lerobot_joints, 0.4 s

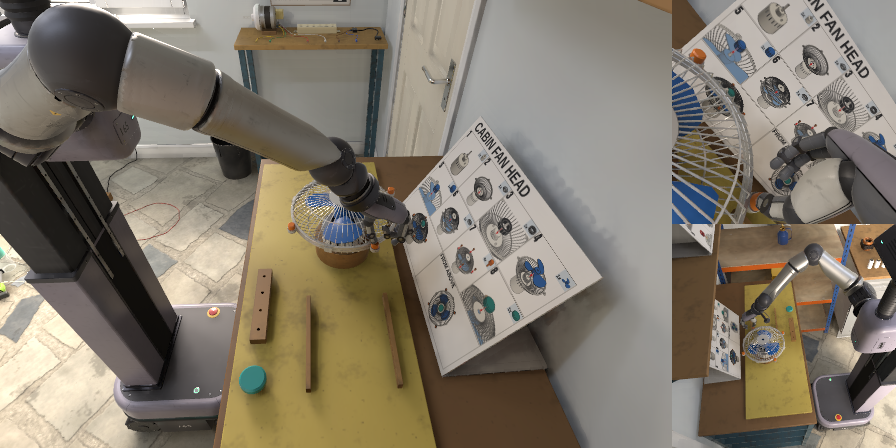R joints 129 31 20 92 92 20 -123, 600 -203 154, 0 0 -100, 100 3 0, 23, tips 12 22 104, 20 58 105, 5 57 105, -8 34 55. Torso joints 846. Base. Camera 484 -657 630, 4 72 -69, 100 -5 1
{"j1.pos": 128.8, "j2.pos": 30.9, "j3.pos": 20.2, "j4.pos": 91.6, "j5.pos": 91.5, "j6.pos": 20.4, "j7.pos": -123.2, "grip.pos": 29, "thumb_x.pos": 12.2, "thumb_y.pos": 21.5, "thumb_z.pos": 104.3, "index_x.pos": 20.5, "index_y.pos": 57.9, "index_z.pos": 105.5, "middle_x.pos": 5.2, "middle_y.pos": 57.3, "middle_z.pos": 104.8, "ring_x.pos": -8.2, "ring_y.pos": 33.8, "ring_z.pos": 55.4, "t1.pos": 845.7, "forward.pos": 0.0, "left.pos": 0.0, "turn_left.pos": 0.0}

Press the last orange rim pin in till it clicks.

{"j1.pos": 128.0, "j2.pos": 30.4, "j3.pos": 19.9, "j4.pos": 91.4, "j5.pos": 90.4, "j6.pos": 19.6, "j7.pos": -121.7, "grip.pos": 30, "thumb_x.pos": 13.8, "thumb_y.pos": 20.5, "thumb_z.pos": 105.5, "index_x.pos": 20.4, "index_y.pos": 58.0, "index_z.pos": 105.4, "middle_x.pos": 5.1, "middle_y.pos": 57.4, "middle_z.pos": 104.8, "ring_x.pos": -8.2, "ring_y.pos": 33.8, "ring_z.pos": 55.5, "t1.pos": 845.5, "forward.pos": 0.0, "left.pos": 0.0, "turn_left.pos": 0.0}
